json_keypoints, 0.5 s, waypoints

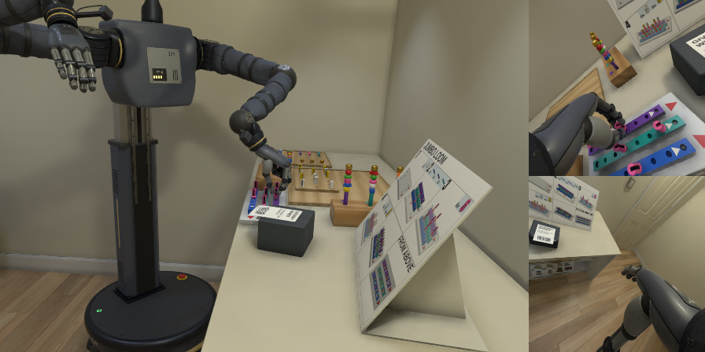R 415 -400 351, 0 0 -100, 98 -18 0, 96, tips 15 -30 113, 21 123 113, 4 124 114, -13 124 110, -29 118 91. L 565 86 66, 1 2 -100, -74 -67 -2, 3, tips 15 -37 124, 24 -55 126, 6 -55 126, -10 -42 56, -22 -41 51. Base. Camera 1311 -761 410, -66 70 -26, 72 69 4
{"right": {"points": [414.8, -399.8, 471.4, 357.8, -389.8, 351.3, 471.9, -410.4, 351.4], "thumb": [14.9, -29.9, 112.7], "index": [21.3, 122.9, 113.3], "middle": [4.2, 124.0, 114.4], "ring": [-12.6, 124.1, 110.0], "little": [-28.9, 118.4, 91.1]}, "left": {"points": [563.5, 83.8, 186.1, 556.4, 78.3, 65.9, 573.4, 93.7, 66.4], "thumb": [14.8, -36.7, 124.0], "index": [23.8, -54.5, 125.7], "middle": [6.4, -54.8, 125.6], "ring": [-10.4, -42.1, 56.1], "little": [-21.9, -41.5, 51.0]}, "base": [0.0, 0.0, 0.000]}

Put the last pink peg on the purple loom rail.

{"right": {"points": [414.8, -399.5, 471.5, 357.7, -389.5, 351.4, 471.9, -410.1, 351.5], "thumb": [14.8, -30.2, 112.5], "index": [21.3, 123.4, 112.8], "middle": [4.3, 123.5, 114.2], "ring": [-12.5, 123.9, 110.5], "little": [-29.2, 119.6, 89.8]}, "left": {"points": [561.2, 87.6, 180.1, 557.2, 81.4, 59.9, 571.0, 95.9, 60.3], "thumb": [15.9, -43.5, 121.9], "index": [22.7, -50.0, 123.7], "middle": [6.1, -51.5, 124.0], "ring": [-10.6, -42.3, 55.9], "little": [-21.4, -41.1, 51.3]}}
